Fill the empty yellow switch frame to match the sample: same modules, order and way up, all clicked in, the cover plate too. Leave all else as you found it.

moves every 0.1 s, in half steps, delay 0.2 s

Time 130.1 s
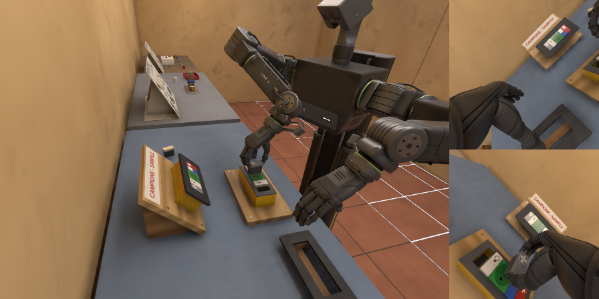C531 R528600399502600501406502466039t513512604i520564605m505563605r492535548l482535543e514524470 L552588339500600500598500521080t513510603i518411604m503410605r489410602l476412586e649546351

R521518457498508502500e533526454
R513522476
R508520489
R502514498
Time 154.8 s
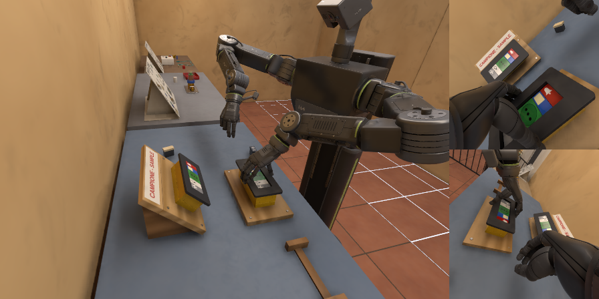C531 R511599448501600502475502403006t513530604i519548605m505548605r492534555l482533550e502535543 L529613401501600501597499525080t512511603i517411604m503412605r489412602l477419589e600547353

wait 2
L504500501t501475504i500514503m500508501
L504502501t501467504i500518504m500510501r500505501
Lt501466504
L502504500i500518504
L500504500t500466503i499519504
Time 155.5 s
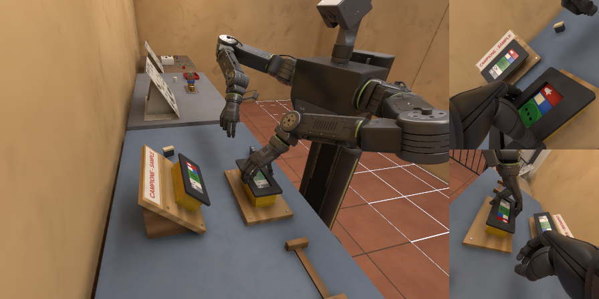C531 R511599448501600502475502403006t513530604i519548605m505548605r492534555l482533550e502535543 L529613401501600501597499525080t513511603i518411604m503413605r490412602l477419589e600547353

hold
hold
L502500500
hold
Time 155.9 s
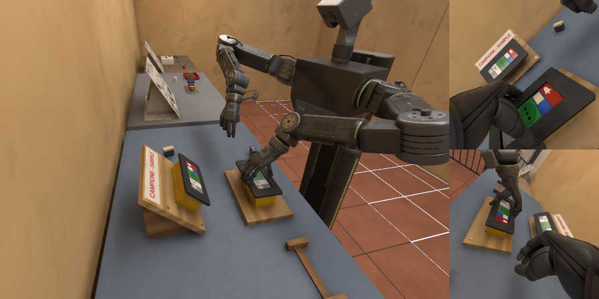C531 R511599448501600502475502403006t513530604i519548605m505548605r492534555l482533550e502535543 L529614401501600501597499525080t513511603i518411604m503413606r489412602l477419589e600547353

hold
Lt500459502i500523504m500512501r500506501
L502502500t501457502i500524504m500513501
hold
L502504502t500456501r500507501
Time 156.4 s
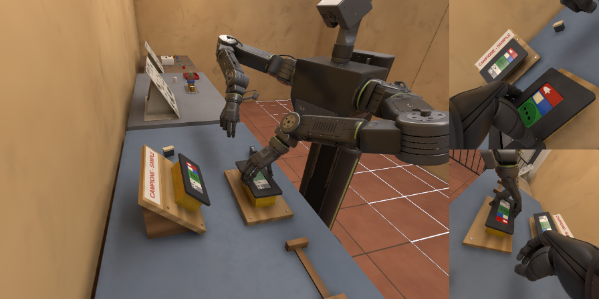C531 R511599448501600502475502403006t513530604i519548605m505548605r492534555l482533550e502535543 L529614401501600501597499525080t513510603i518411604m503413606r489412602l477419589e600548353

L502504502
L502506502
L504506501
L504508501
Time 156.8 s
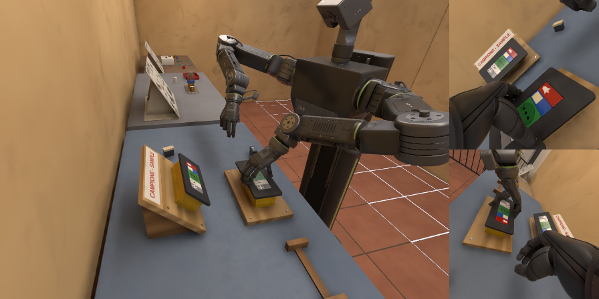C531 R511599448501600502475502403006t513530604i519548605m505548605r492534555l482533550e502535543 L529614401501600501597499525080t513510603i518411604m503413606r489413602l477419589e600548353

L504508501
L502510500
L502512498
hold
L502514498
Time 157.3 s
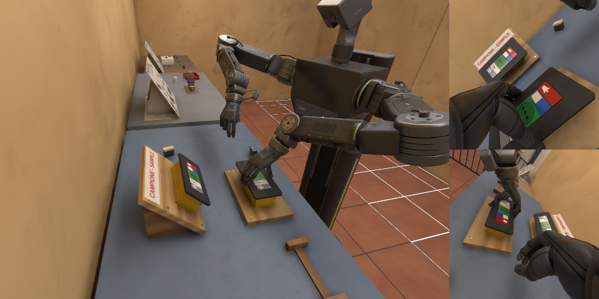C531 R511599448501600502475502403006t513530604i519548605m505548605r492534555l482533550e502535543 L529615401501600501597499525080t512511603i518411604m503413606r489412602l477419589e600548353

hold
hold
L500500500
L502500500
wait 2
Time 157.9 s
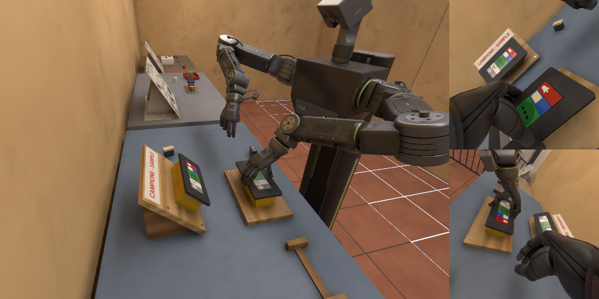C531 R511599448501600502475502403006t513530604i519548605m505548605r492534555l482533550e502535543 L529615401501600501597499525080t512511603i518411604m503413606r489412602l477419589e600548353

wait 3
L502500500t502456501i499523503r501508501
L502498500
L502496500
L502494500
hold
L502494500
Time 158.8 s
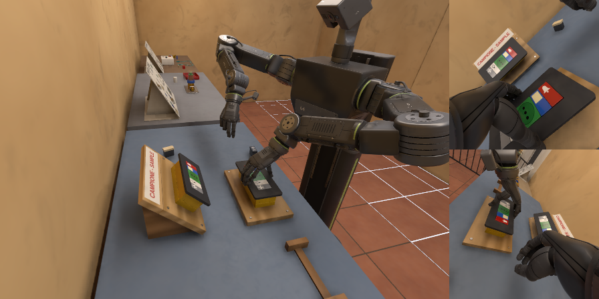C531 R511599448501600502475502403006t513530604i519548605m505548605r492534555l482533550e502535543 L529615401502600501597498525080t513510603i517412604m503413606r490413602l477419589e600548353

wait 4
L502496500
L502498500t500467503i499516503m500509500r500506501
Lt500489503i500505502m500503501r500502501
Lt500501500i500499500m500499500r500499500
L502498500t500501500m500499500r500499500l500499499
Lt500501499i500499500m500498499r500498500l500498499
Lt500501499i500499500m500497499r500497500l500497499
Lt500505497i500495498m500494497r500493497l500494497
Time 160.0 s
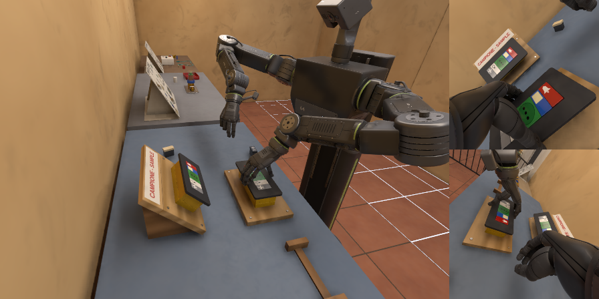C531 R511599448501600502475502403006t513530604i519548605m505548605r492534555l482533550e502535543 L529614401501600501597499525080t513513602i518410604m503412606r489412602l477419589e600548353

Lt499509495i500490493m500490494r500491495l500489493
Lt500507497r500492495l500490493
Lt500503498i500495496
Li500499499l500496497
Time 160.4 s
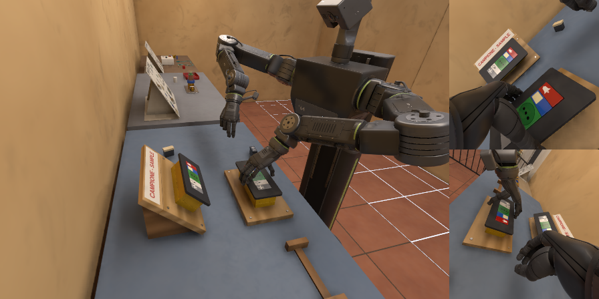C531 R511599448501600502475502403006t513530604i519548605m505548605r492534555l482533550e502535543 L529614401501600501597499525080t513517600i518405602m503406603r489405600l477412586e600548353

Li500501501r500499499
hold
Ll499497498
hold
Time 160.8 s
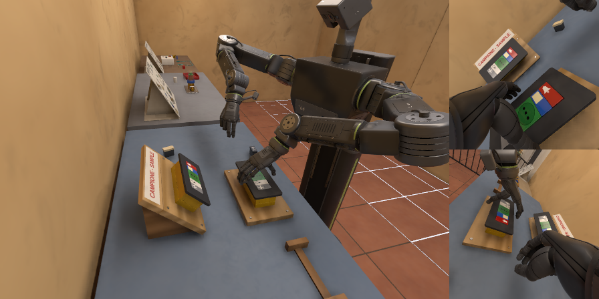C531 R511599448501600502475502403006t513530604i519548605m505548605r492534555l482533550e502535543 L529614401501600501597499525080t513520598i518400598m503401599r489400597l477406581e600548353

hold
R502498502t500494500i500506500m500506500 L502490500
R501494504t500489500i500512500m500512500 L502476500
R501492506t500484500i500517500m500516500 L502458500
R500488508t500482500i500518500m500518500 L502440498498500500500
R500486510t500481500i500518500m500518500 L506426489498500502500
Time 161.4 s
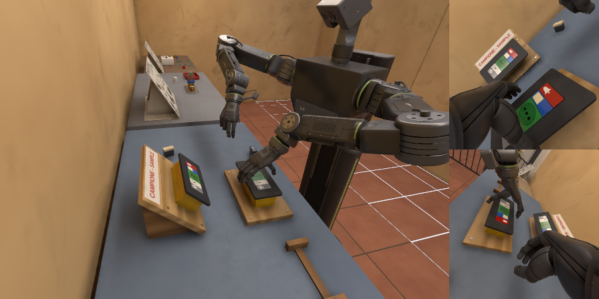C531 R510599448501600502475502403015t513526604i520553605m505553605r492534555l482533550e502535543 L529613401501600501597499525080t513520598i518401598m503401599r489400596l477404580e600547353

R499484514t500483500i500516500m500517500 L513416476
R499484514 L521418455500502502500
R499486514 L526424438500504500500
R497484514 L532434421500506500500
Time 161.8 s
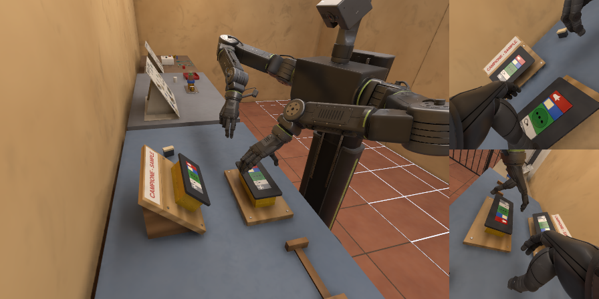C531 R510597450501600502475502403059t513504605i520575606m505575605r492534555l482533550e504535545 L530602400500600500597500525080t513520598i518401598m503401599r489400596l477404580e604541352

R497482516 L533444413500508500500
R497482516 L534456409500508500500e596498488
R499484516 L534466409500508500500
R499484514 L534476409500508500500
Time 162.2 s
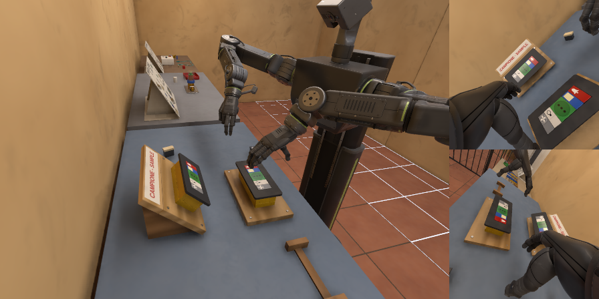C531 R509595452501600502475502403070t513498605i520580605m505581605r492534555l482533550e505535549 L534591390500600500597500523080t513520598i518401598m503401599r489400596l477404580e619538349

R499484514500502500500 L536480409500508500500
R497484514 L534486417500506500500
R497484514 L531490426498506500500
R498488512 L526494442
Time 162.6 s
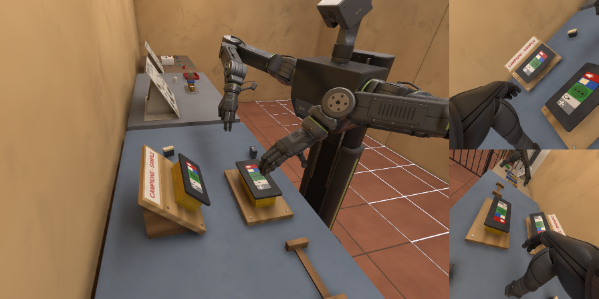C531 R509592455501600501475502403070t513498605i520580605m505581605r492534555l482533550e507536552 L540585372499600500599500517080t513520598i518401598m503401599r489400596l477404580e634540349

R500490512 L522496451498504500500
R500494510 L517500463500504500500
R500494508 L512500472
L507500485
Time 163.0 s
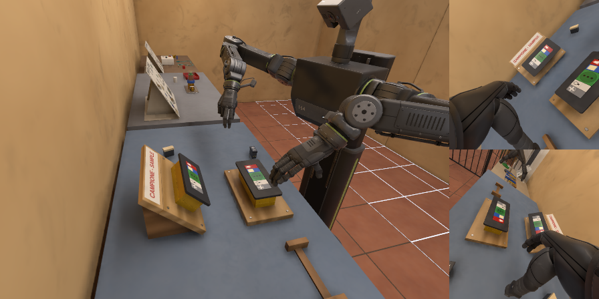C531 R508590457501600501474502403070t513498605i520580605m505581605r492534555l482533550e508536555 L545584361500600500599500514080t513520598i518401598m503401599r489400596l477404580e642543349

hold
hold
hold
hold
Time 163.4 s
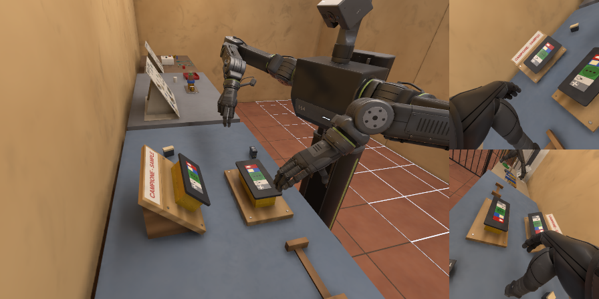C531 R508589458501600502475502403070t513498605i520580605m505581605r492534555l482533550e509537556 L547584357499600500599501513080t513520598i518401598m503401599r489400596l477404580e644544350

hold
L502500502
R504500501
hold
L502498502
R502498500
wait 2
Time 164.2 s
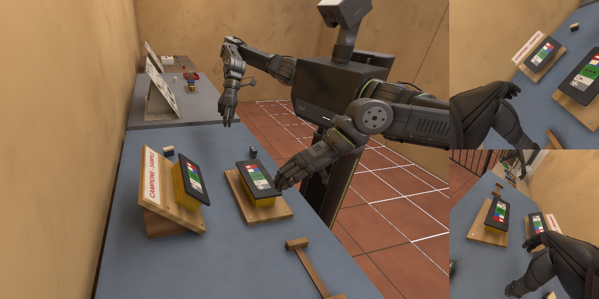C531 R508589458501600502474502403070t513498605i520580605m505581605r492534555l482533550e509537555 L547584357500600500599500513080t513520598i518401598m503401599r489400596l477404580e644544350

hold
hold
hold
hold
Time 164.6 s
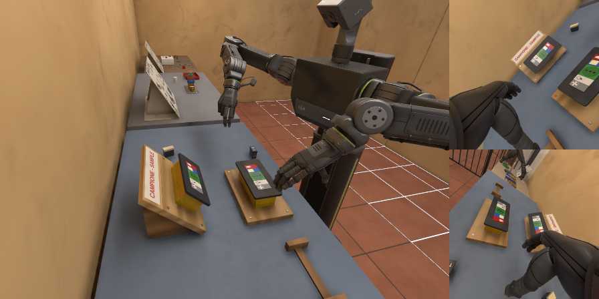C531 R508589458501600502474502403070t513498605i520580605m505581605r492534555l482533550e509537555 L547584357500600500599500513080t513520598i518401598m503401599r489400596l477404580e644544350

hold
hold
hold
hold
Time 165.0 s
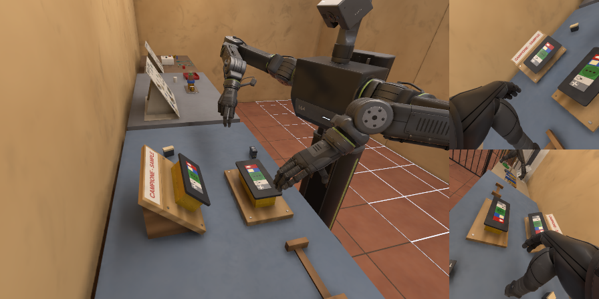C531 R508589458501600502474502403070t513498605i520580605m505581605r492534555l482533550e509537555 L547584357500600500599500513080t513520598i518401598m503401599r489400596l477404580e644544350

done
